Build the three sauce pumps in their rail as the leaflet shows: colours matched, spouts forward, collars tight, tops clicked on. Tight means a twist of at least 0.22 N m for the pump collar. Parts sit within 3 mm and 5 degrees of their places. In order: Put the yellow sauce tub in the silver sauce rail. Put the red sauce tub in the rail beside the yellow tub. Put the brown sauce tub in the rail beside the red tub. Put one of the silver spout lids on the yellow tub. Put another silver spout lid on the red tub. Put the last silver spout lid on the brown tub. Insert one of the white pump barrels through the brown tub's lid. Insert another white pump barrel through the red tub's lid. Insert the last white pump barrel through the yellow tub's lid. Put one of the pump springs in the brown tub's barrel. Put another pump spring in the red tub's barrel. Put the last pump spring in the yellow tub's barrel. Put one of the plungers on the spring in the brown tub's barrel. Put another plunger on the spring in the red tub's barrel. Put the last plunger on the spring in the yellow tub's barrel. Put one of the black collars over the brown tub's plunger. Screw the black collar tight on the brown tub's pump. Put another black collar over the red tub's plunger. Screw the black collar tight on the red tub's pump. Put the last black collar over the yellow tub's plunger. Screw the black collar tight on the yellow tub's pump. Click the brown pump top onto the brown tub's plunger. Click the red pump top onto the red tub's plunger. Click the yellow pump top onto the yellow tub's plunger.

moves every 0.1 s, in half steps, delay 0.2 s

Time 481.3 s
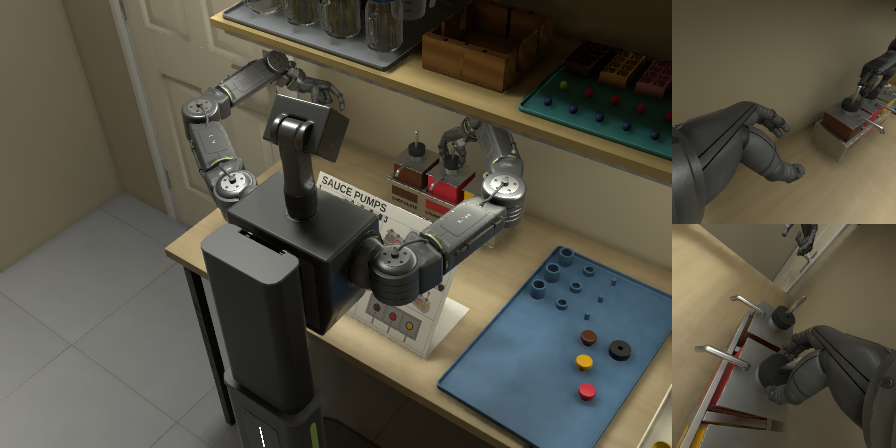C541 R557794652500600500445500584040t512513604i520565605m505565605r491534554l482533549e570753560 L479781700539576448420500440049t513492604i520430606m505430606r492466555l482467550e400751648

R500498496502548499500r500500498e508470486
R498498497502548499500t502515498r500500498l500500498e503466489
R501498497500548500500e499466494
R501498497501548502500t503516497i499492499r500500498l500500498
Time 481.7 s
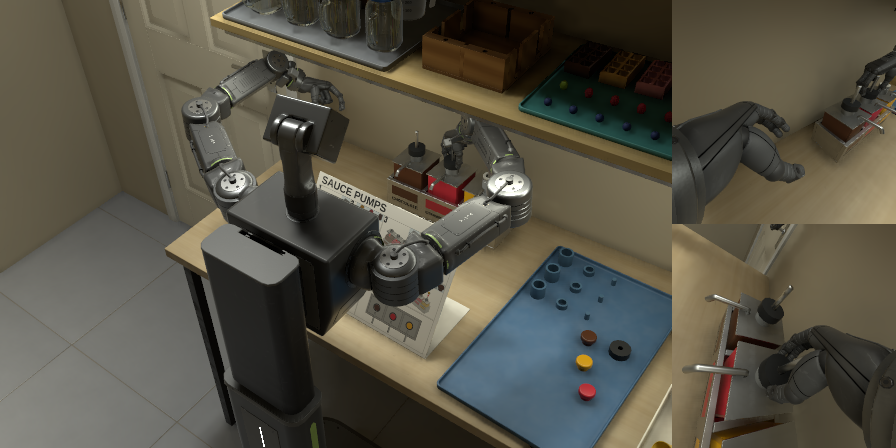C541 R557794652501600500470500595039t511513604i520565605m506565605r491534551l482534547e572750557 L479781700539576448420500440049t513492604i520430606m505430606r492466555l482467550e400751648

R499498498501548502500
R498498497500548500500
R498498497500548500500r500501498l500501498
R501498497502548499500
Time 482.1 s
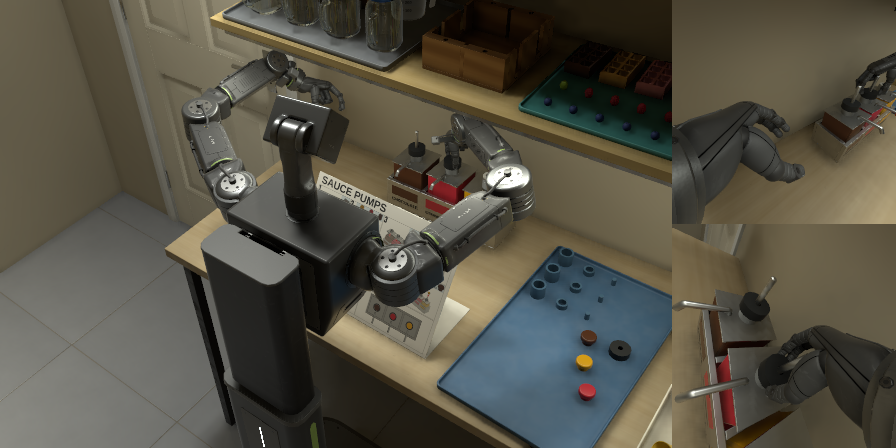C541 R557794652500600500498500600039t512513604i520565605m505564605r492534549l482534545e573744555 L479781700539576449420500440049t513492604i520430606m505430606r492466555l482467550e400751648

R501498497502548499500e482474513
R499498498500548500500e478476518
R499498498500548500500e477478520
R499498498500548500500t503516498r500501499
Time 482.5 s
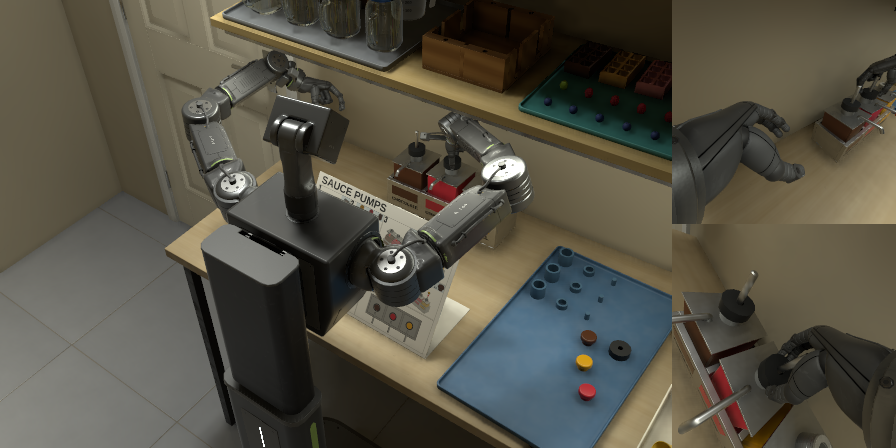C541 R557794652501600500525500597039t512513604i520564605m505564605r492535548l482535543e571739556 L479781700539576448420500440049t513492604i520430606m505430606r492466555l482467550e400751648

R499498498500548500500
R499498498500538500500
hold
hold
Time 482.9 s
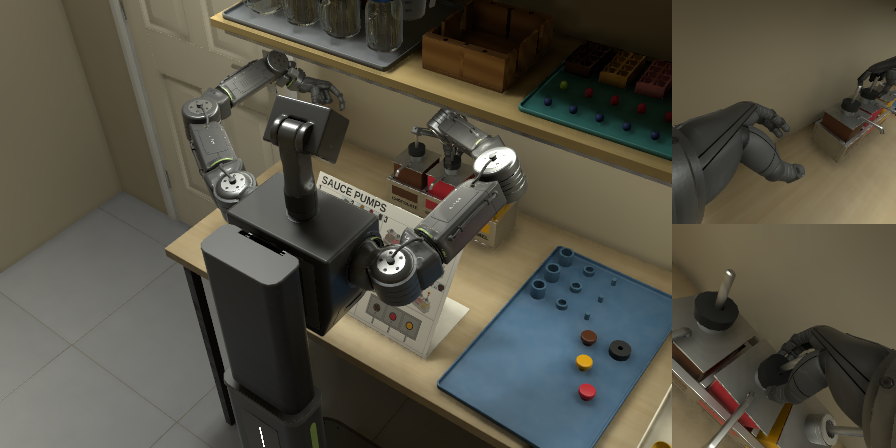C541 R557794652500600500551500586039t512512605i520564605m505564605r492535547l482535543e567736559 L479781700539577449420500440049t513492604i520430606m505430606r492466555l482467550e400751648

hold
Rt504517497r500501500
hold
Rt503512498i499495499m500495498
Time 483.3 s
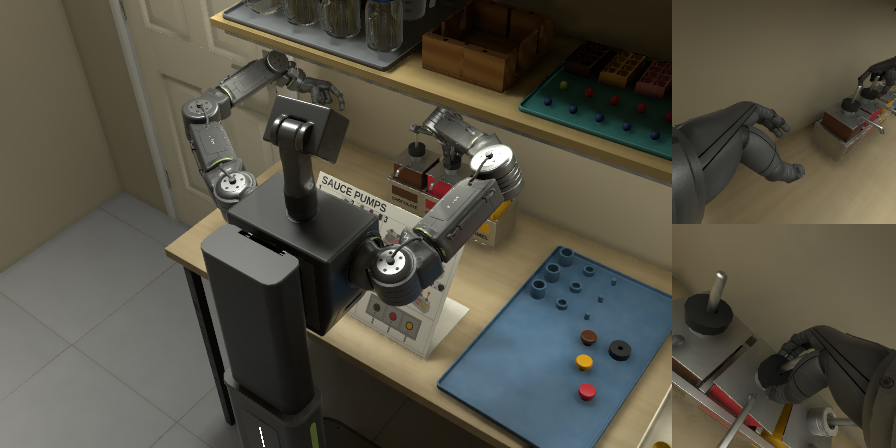C541 R557794652500600500556500583039t512512605i520564605m505564605r492535547l482535543e566735561 L479781700539577449420500440049t513492604i520430606m505430606r492466555l482467550e400751648

Rt501503500i500498500m500499500r500499500
Rt500499500i500501500m500501500
Rt500499500i500501500m500501500
Rt500498500i500502500m500502500
Rt500498500i500503500m500503500
Rt500494500i500506500m500507500r500500501l500500501
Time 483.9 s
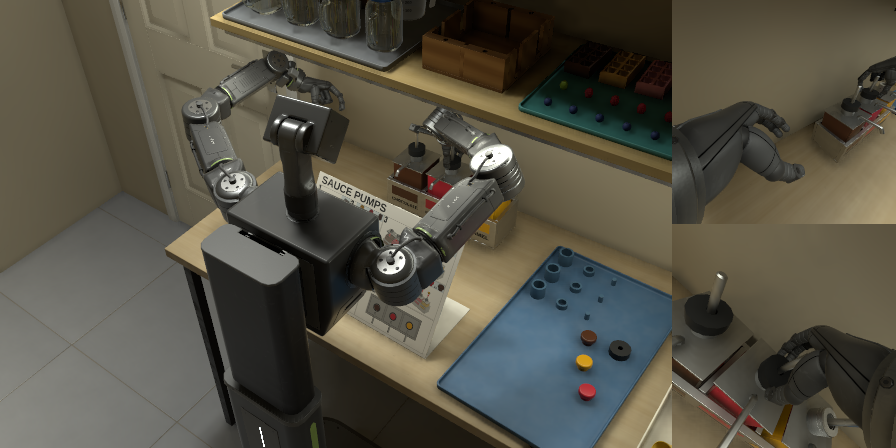C541 R557793653500600500556500583043t512510605i520566605m505565605r492535547l482535543e566735561 L479781700539576449420500440049t513492604i520430606m505430606r492466555l482467550e400751648

Rt501496500i500506500r500500503l500499503
Rt501498500r500499503
Rr500499506l501499504
R501498495500492500500i499500500r500499504l500500503
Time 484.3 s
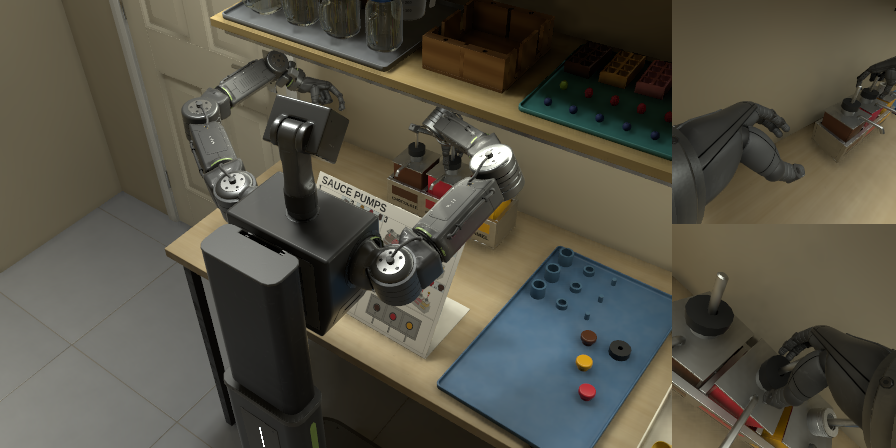C541 R557793653500600500556500583054t512506605i521572605m505572605r492535549l482534545e566735561 L479781700539576449420500440049t513492604i520430606m505430606r492466555l482467550e400751648

R501500495500462500500r500500504
R501500495500430500500l500500501
R503500494500406500500l501499502e536536470
R503500494501396502500e530548476
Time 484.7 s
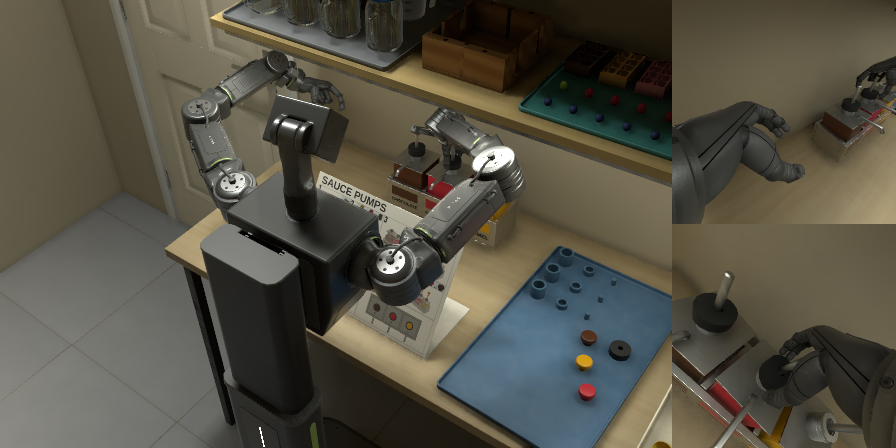C541 R557794652500600499546500589054t512506605i520572605m505573605r492534554l482534548e567736560 L479781700539576448420500440049t513492604i520430606m505430606r492466555l482467550e400751648

R502498496503392501500l500500501e521560488
R501500497503392501500e507570505
R502498499504392502500e492568526
R501500497502400503500
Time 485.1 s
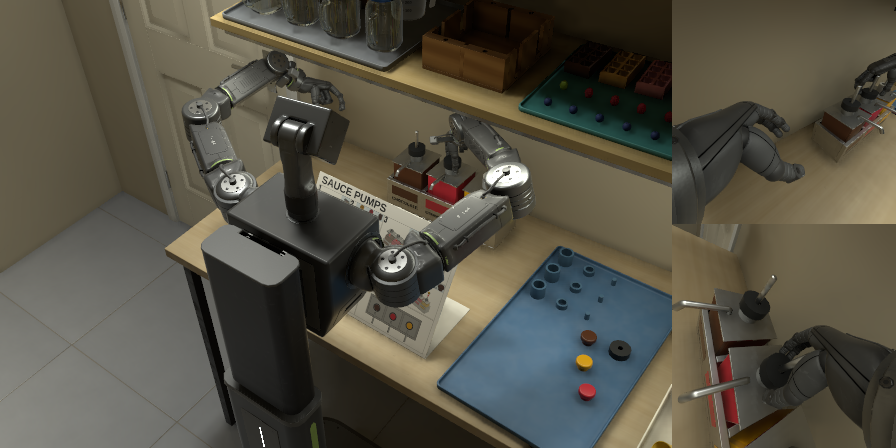C541 R557794652501600499489501599054t512506605i520572605m505573605r492534555l482533550e572743556 L479781700539577449420500440049t513492604i520430606m505430606r492466555l482467550e400751648

R500500496502430503500
hold
hold
R501498495502496499500
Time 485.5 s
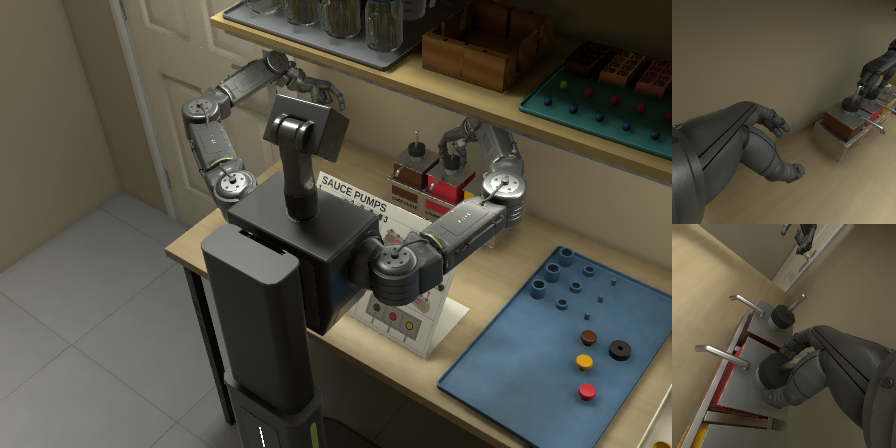C541 R557794652500600500441500581054t512506605i520572605m505573605r492534555l482533550e570752560 L479781700539576449420500440049t513492604i520430606m505430606r492466555l482467550e400751648

hold
hold
R501498497500500500500m500499500
Rt500505500i500495500m500495500
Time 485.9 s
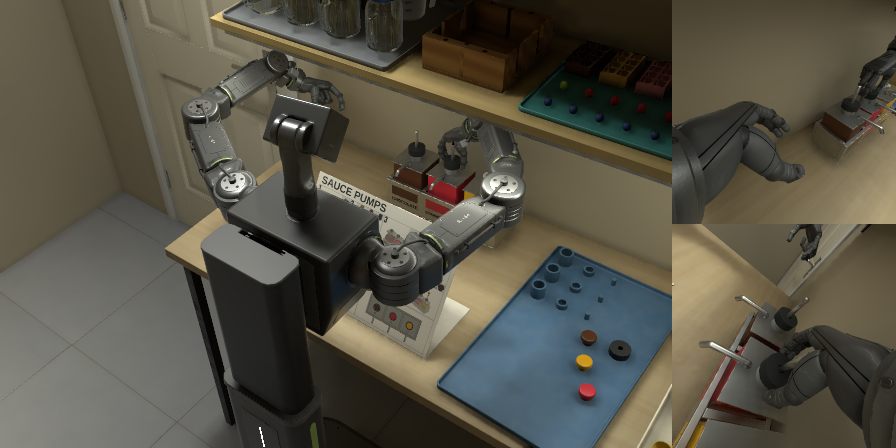C541 R557794652500600501439500579054t512506605i520572605m505573605r492534555l482533550e570753561 L479781700539577449420500440049t513492604i520430606m505430606r492466555l482467550e400751648

R498498497
Ri500495500m500495500
Rt500504500i500495500m500495500
Rt500504500i500495500m500495500
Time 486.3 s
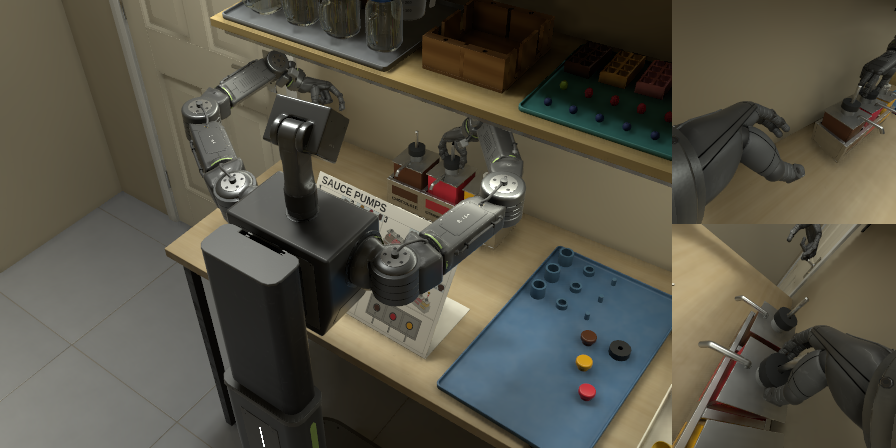C541 R557794652500600500439500579046t513510605i520568605m505568605r492534555l482533550e570753561 L479781700539576448420500440049t513492604i520430606m505430606r492466555l482467550e400751648

Rt500504500i501500500m500499500
Rt500503500i500499500m500498500
Rt501508499i500496499m500496498r500500499l500500499
Rt501514498i499492499m500492498r500500497l500500498
Rt501514498i499491499m500492498l501500498
R500498496500510500500t501515497i499490499m500491498l501500498
R500498496500526500500r500500498l501500498
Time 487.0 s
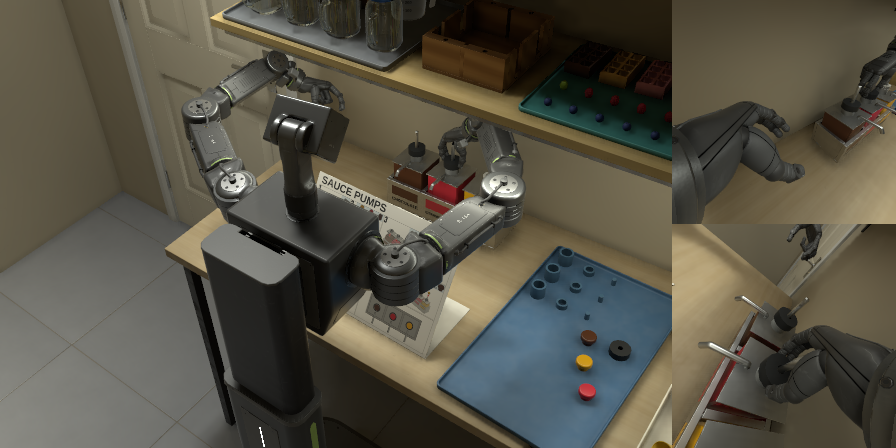C541 R557794652500600500439500579040t513513605i520566605m505565605r492534553l482533548e570753561 L479781700539576449420500440049t513492604i520430606m505430606r492466555l482467550e400751648

R499496494500538500500i499491499r500500498
R499496494500544500500r500500498l500500498
R499496494501546502500e510472482
R498496497501548502500t503516497r500500498l500500498
